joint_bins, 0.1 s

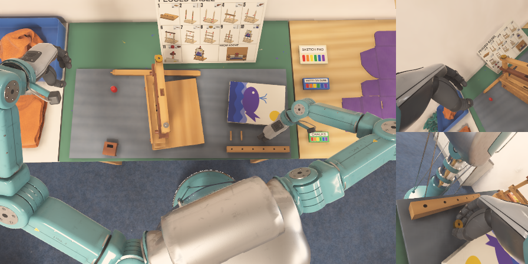R joints 30 87 -66 115 114 -46 -95, 249 -338 24, 0 -1 -100, -13 99 -1, 20, tips 16 29 125, 24 65 125, 7 64 126. L joints 114 37 -62 74 85 -95 13, 560 223 508, 0 0 -100, -91 42 0, 33, tips 15 -23 125, 24 -70 125, 7 -71 126. Torso joints 330. Base. Camera 188 13 1154, 16 -7 -98, -38 -93 0

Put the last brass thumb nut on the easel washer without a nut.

128 128 128 128 128 128 128 14 128 131 128 127 131 128 128 126 127 128 128 128 128 128 128 128 88 128 128 128 128 128 128 128 128 128 128 128 128 128
